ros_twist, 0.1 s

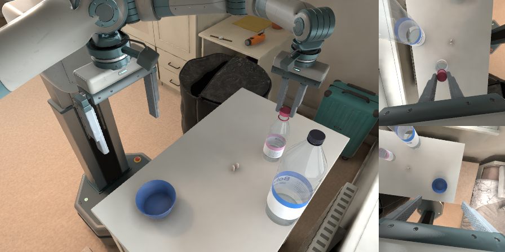R 580 -162 348, 0 0 -100, 0 -100 0, 128. L 756 258 221, 0 0 -100, -100 -8 0, 31. Camera 946 -364 749, -48 51 -71, 74 67 -2

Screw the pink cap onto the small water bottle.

right_twist: {linear: {x: -0.003, y: 0.000, z: 0.002}, angular: {x: 0.00, y: 0.00, z: 0.00}}
right_gripper: {position: 0.128}
left_twist: {linear: {x: 0.000, y: 0.001, z: -0.016}, angular: {x: 0.00, y: 0.00, z: 0.00}}
left_gripper: {position: 0.022}
